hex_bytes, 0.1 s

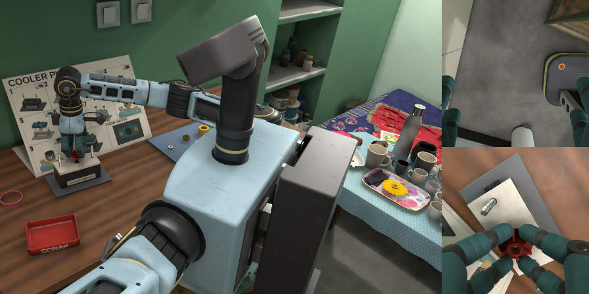R -346 705 985, 0 100 1, 11 1 -99, 4, tips 20 -9 129, 19 11 129, -19 10 130, -19 -10 130. L -400 590 313, 0 100 0, 44 0 90, 112, tips 19 66 131, 19 -66 131, -19 -66 131, -19 66 131. Base. Camera 811, 6 55 84, 99 -11 0

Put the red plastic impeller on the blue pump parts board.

7FF7FA7F7800800800FFF800800800800800800800800800800800800800800800800800800000800800800800800800800800800800800800800800800
